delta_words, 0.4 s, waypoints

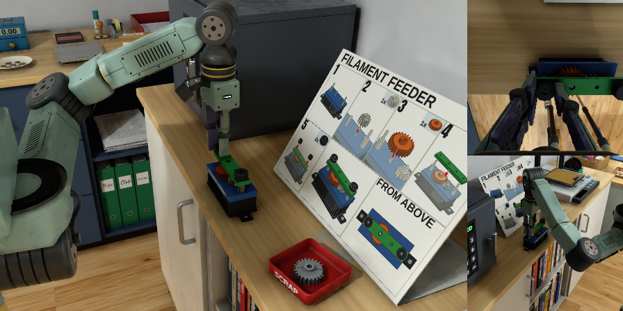R -28 447 823, 1 100 0, 37 -1 -93, 23. Base. Camera 1405, 0 50 87, 100 0 0

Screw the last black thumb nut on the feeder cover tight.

R right 0 cw 1 open 14 B500500500
